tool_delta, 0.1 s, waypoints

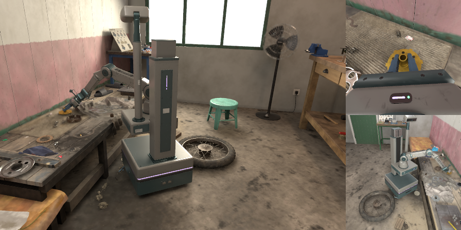R -889 705 1931, -75 57 -34, -41 0 91, 23. Base. Camera 750, 1 35 94, 100 -3 0

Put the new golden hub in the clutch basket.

R517473473501498500491 B501500500
